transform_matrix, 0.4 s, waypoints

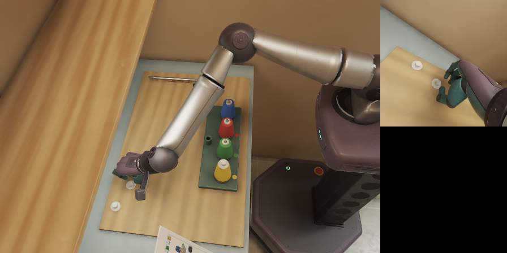R 705 208 840, 8 -2 -100, 98 -17 8, 12, tips 17 28 107, 17 66 108, 6 43 74, -9 40 66, -21 39 59. Base. Camera 419 578 1758, 11 -54 -83, -99 -13 -5
matrix: 0.176 0.981 0.078 0.705 0.984 -0.175 -0.017 0.208 -0.003 0.079 -0.997 0.840; gripper: 0.012; thumb: 0.017 0.028 0.107; index: 0.017 0.066 0.108; middle: 0.006 0.043 0.074; ring: -0.009 0.040 0.066; little: -0.021 0.039 0.059
base: 0.000 0.000 0.000

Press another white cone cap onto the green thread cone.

matrix: 0.176 0.981 0.085 0.712 0.984 -0.176 -0.014 0.210 0.001 0.086 -0.996 0.836; gripper: 0.011; middle: 0.006 0.044 0.074; little: -0.021 0.039 0.058
